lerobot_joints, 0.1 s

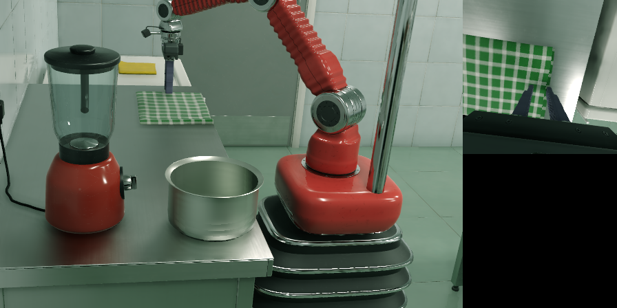R joints 47 37 75 0 68 -47, 467 -484 26, 0 1 -100, -1 -100 -1, 35. Camera 690 1697 693, -19 -90 -38, -98 18 7
{"j1.pos": 47.3, "j2.pos": 37.1, "j3.pos": 74.8, "j4.pos": 0.1, "j5.pos": 68.4, "j6.pos": -46.6, "grip.pos": 27}

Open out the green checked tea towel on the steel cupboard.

{"j1.pos": 47.4, "j2.pos": 37.6, "j3.pos": 74.5, "j4.pos": -0.1, "j5.pos": 68.1, "j6.pos": -45.6, "grip.pos": 27}
